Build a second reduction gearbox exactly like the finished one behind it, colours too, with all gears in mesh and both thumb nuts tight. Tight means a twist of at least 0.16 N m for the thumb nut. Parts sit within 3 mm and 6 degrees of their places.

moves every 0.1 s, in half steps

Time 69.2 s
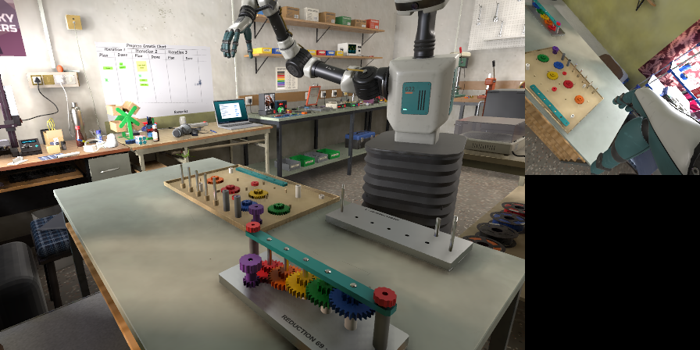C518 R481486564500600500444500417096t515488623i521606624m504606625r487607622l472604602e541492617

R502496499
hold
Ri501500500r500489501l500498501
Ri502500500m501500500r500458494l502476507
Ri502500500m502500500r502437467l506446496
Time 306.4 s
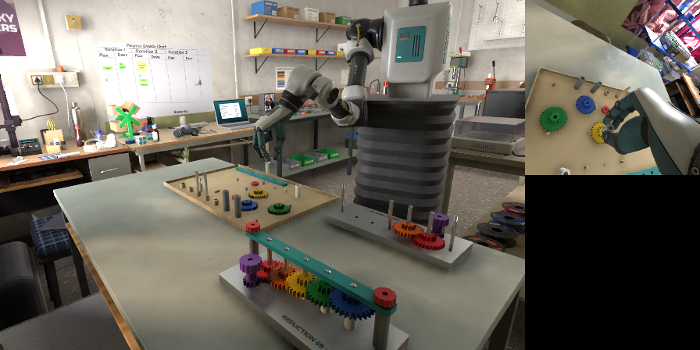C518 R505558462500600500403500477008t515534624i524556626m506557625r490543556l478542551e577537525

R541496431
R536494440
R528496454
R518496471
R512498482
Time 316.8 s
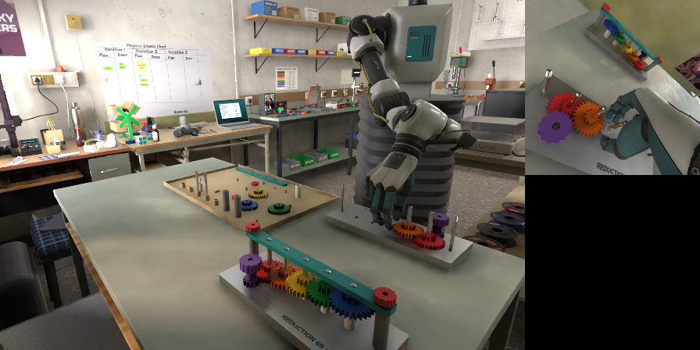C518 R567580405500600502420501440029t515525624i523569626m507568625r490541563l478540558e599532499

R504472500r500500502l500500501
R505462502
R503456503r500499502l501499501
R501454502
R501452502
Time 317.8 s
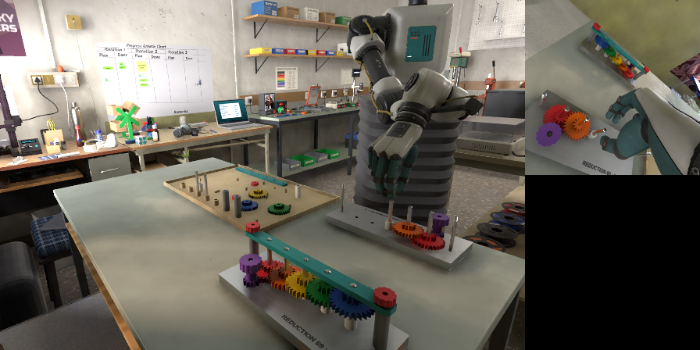C518 R567563405500600501420500440028t515525624i523568626m507568625r490540566l479539559e601530497

hold
R503490501t500497500i500504500m500504500
R501482502t500494500i500506500m500506500
R496472506t500495500
R486468514
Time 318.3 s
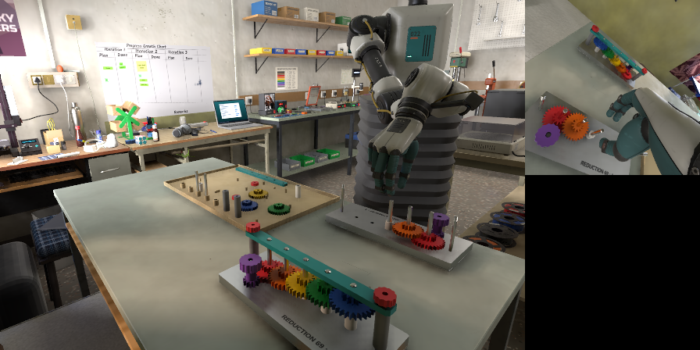C518 R567561406500600501420500440038t515520624i523574626m507573625r490540566l479539559e601530497

R469476530501502502500
R452488546500506500500
R439496557500508500500
R432498561500508500500
R435498562500508500500
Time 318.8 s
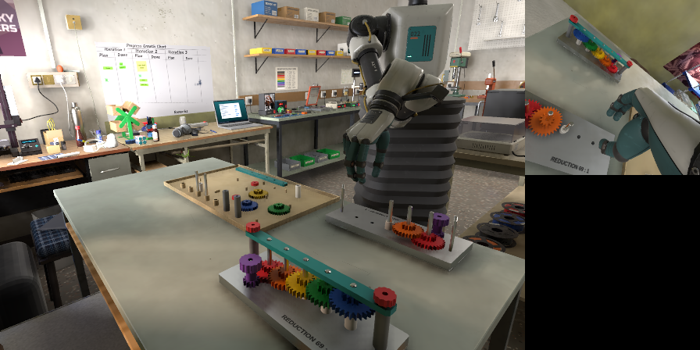C518 R554558417499600501418500443040t515520624i523574626m507574625r490540566l479539559e595536503

R439498562500510500500
R441496561500510500500
R440496559501508502500
R440496559501508502500
R438496560500508500500
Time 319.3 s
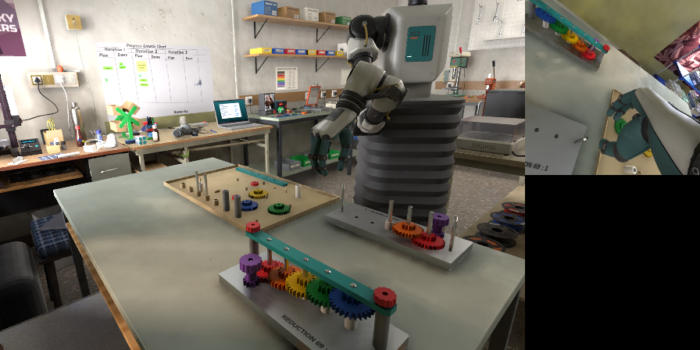C518 R538558432499600501414500450040t515520624i523574626m507574625r490540566l479539559e583543513

R436496561500510500500
R436498561500510500500
R435498562500508500500
R431496563500508500500
R432494561500508500500
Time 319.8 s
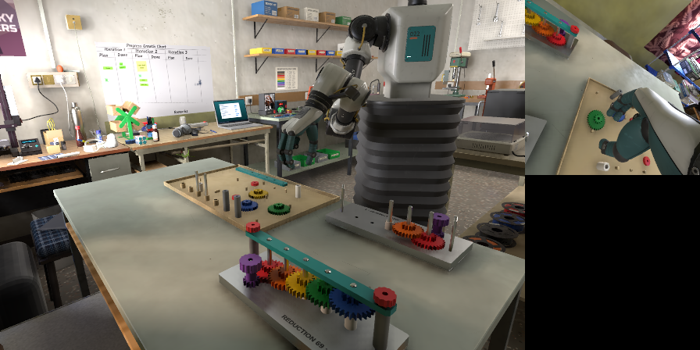C518 R520558448500600500410500457040t515520624i523574626m507574625r490540566l479539559e565546527

R435494557500508500500
R436496559500510500500
R437502558500510500500
R442512559500508500500
R447526556500508500500
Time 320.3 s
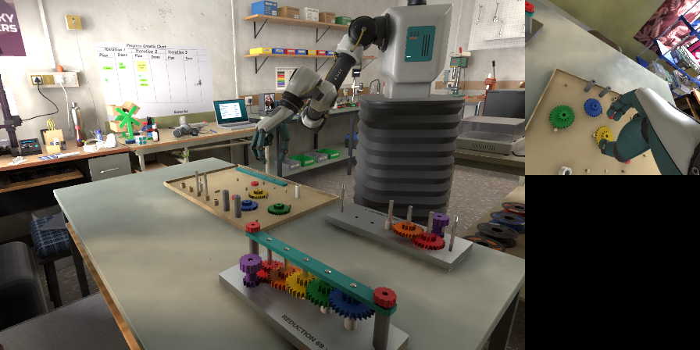C518 R504559463500600500407500464040t515520624i523574626m507574625r490540566l479539559e544541545

R460542545500506500500
R472554531500504500500
R480554519
R486544514
R492528508
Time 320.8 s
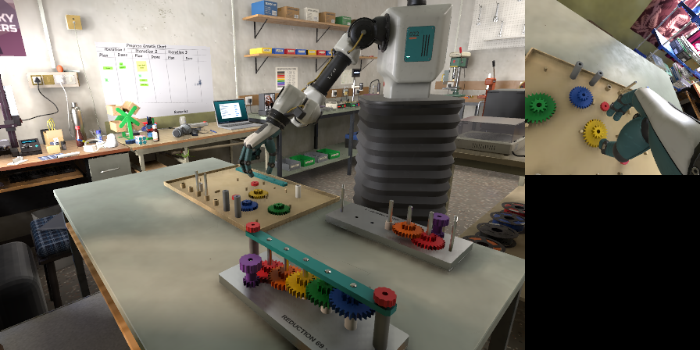C518 R496572470500600500406501467040t515520624i523574626m507574625r490540566l479539559e538538556

R498516505
R501506502
hold
hold
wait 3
R501496497
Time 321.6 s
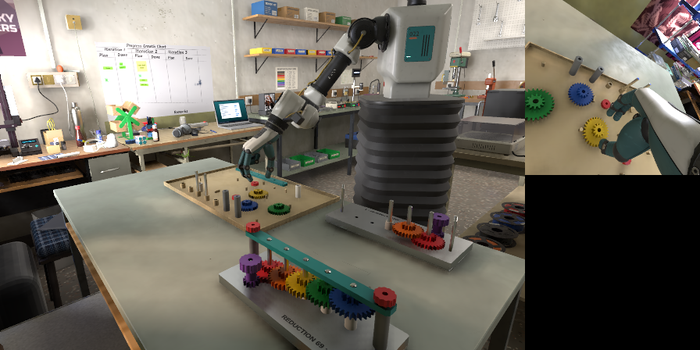C518 R495575471500600500406500467040t515520624i523574626m507574625r490540566l479539559e539538557

hold
hold
hold
R502500499t500504500i500498500m500499500
R502504499t500508499i500495499m500497499r500500498l500500498
R504508498t500503500i500498500m500499500r500500499l500500501
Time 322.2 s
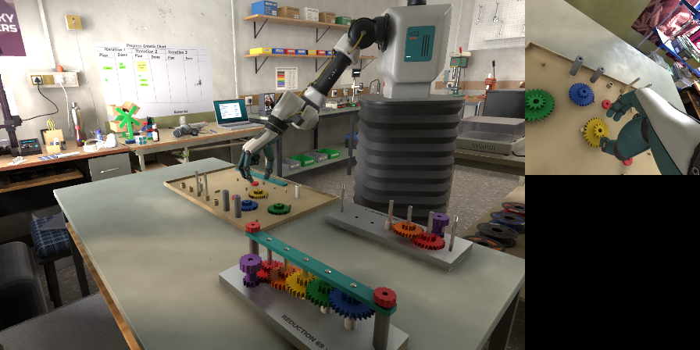C518 R495576471500600500406500467032t515525624i523571625m507572624r490540565l479539558e539539557

R504508498t500498500r500500501l500500501
R501508497m500500501r500500501l500500501
R501508497
R502510499
R502510499
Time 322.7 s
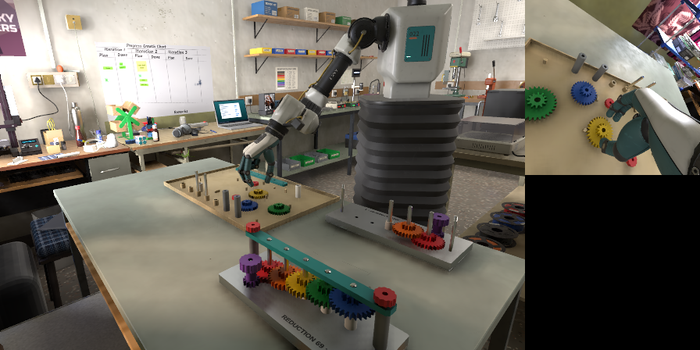C518 R495579470500600500406500467036t515521624i523572626m507572625r490540566l479539560e541540556

R502510499
R502508499
R504508498
R502508499
R502510499
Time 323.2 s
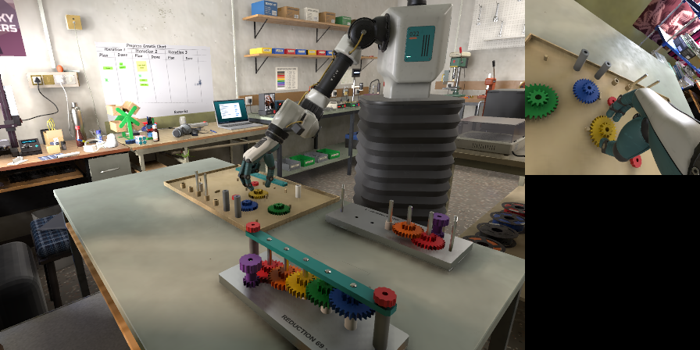C518 R495581470500600500406500467036t515521624i523572626m507572625r490540566l479539560e543541556

R502508499
R504508498
R503506501
R501508502
R501510502
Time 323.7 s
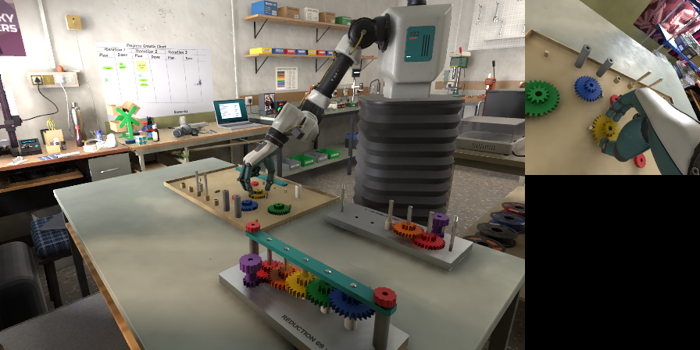C518 R495584470500600500406500467036t515521624i523572626m507572625r490540566l479539560e544542555

R503508501
R502496499
R503496501
hold
hold
hold
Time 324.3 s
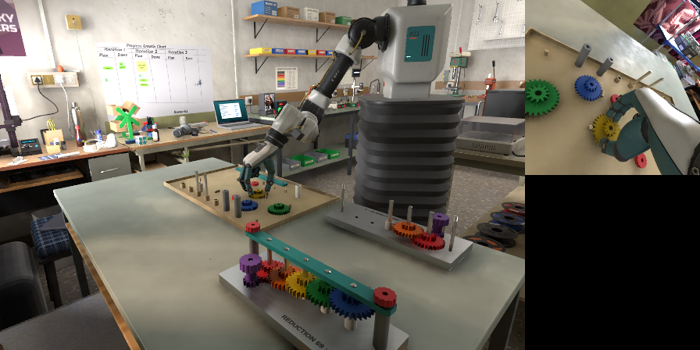C518 R495585470500600500406500467036t515521624i523572626m507572625r490540566l479539560e544542555

hold
R502498499t500501500i500498500m500499500
Rt500505500i500494500m500495500
hold
Rt500504500i500494500m500495500
Rt500504500i500494500m500495500
Rt500504500i500494500m500495500
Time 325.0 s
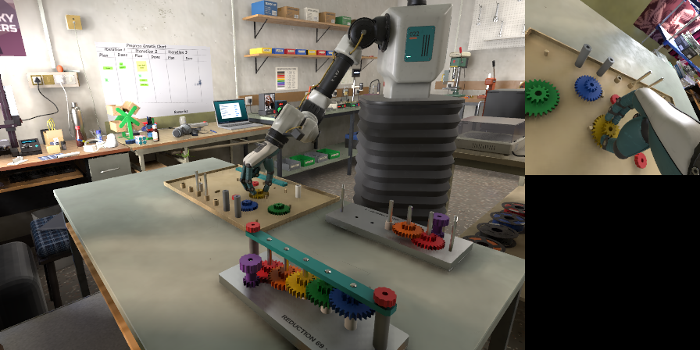C518 R495585470500600500406500467023t515526624i524564626m507566626r490540566l479539560e544542555

Rt500499500i500494500m500499500
Ri500493500
Rt500505499i500498499m500497499
R503500501t501512497i499498498m499495498r500500498l500500498
Rt501515497i499498498m499494498r500500497l501500497
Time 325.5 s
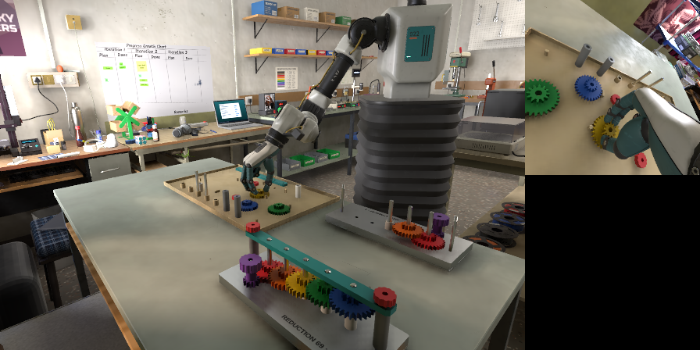C518 R495585470500600500406500467021t515526624i524561625m506564625r490540565l479539559e544542555

Rt501511498m500496499r500500497
Ri499496499m500495498r500500497l501501497
Rt501510498i499495499r500500497
R502500499r500500497l500500498
Rr500500497l500500498
